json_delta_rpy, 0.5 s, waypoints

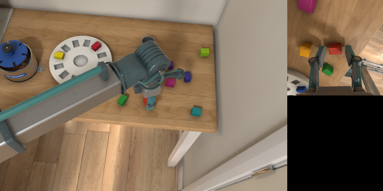R 544 -658 29, 0 0 -100, -93 -37 0, 48. Base. Camera 185 -641 801, 43 -1 -90, 7 -100 4

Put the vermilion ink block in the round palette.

{"arm": {"position": {"x": 0.1, "y": -0.3, "z": 0.3}, "rotation": {"roll": 0.5, "pitch": 0.2, "yaw": 0.6}, "grip": 0.21}, "base": {"forward": -0.5, "left": 0.0, "turn_left": 0.0}}
